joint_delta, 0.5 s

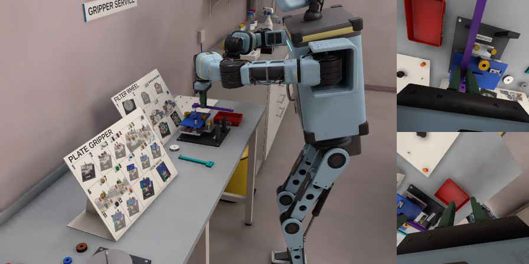R joints 75 61 -66 130 79 -97 112, 346 -266 170, 0 0 -100, -74 -68 0, 35. L joints 94 -8 -93 60 -95 85 54, 478 -97 132, -2 1 -100, 25 97 0, 13. Torso joints 497. Base. Camera 336 1596 828, 9 -89 -44, -100 -9 -1

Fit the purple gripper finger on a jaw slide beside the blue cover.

L489488497469502496481487
